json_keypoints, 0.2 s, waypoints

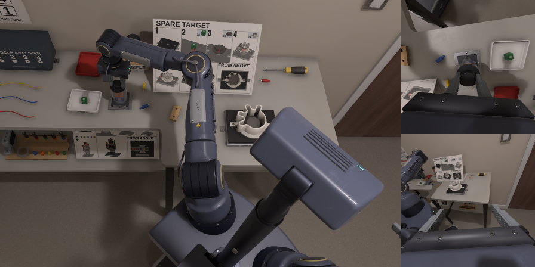R 356 -296 343, 36 81 -46, 88 -45 -11, 110. L 168 732 114, 0 0 -100, -55 84 0, 35. Base. Camera -274 3 1236, 40 28 -87, 69 -72 9
{"right": {"points": [312.6, -393.5, 397.6, 298.5, -266.6, 349.5, 413.5, -325.6, 335.7]}, "left": {"points": [168.2, 732.1, 234.4, 153.2, 754.7, 114.3, 183.2, 708.9, 114.4]}, "base": [0.0, 0.0, 0.000]}

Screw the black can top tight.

{"right": {"points": [312.6, -393.4, 397.7, 298.5, -266.5, 349.5, 413.6, -325.5, 335.8]}, "left": {"points": [168.0, 732.1, 232.7, 164.6, 755.8, 112.7, 171.1, 707.7, 112.8]}}
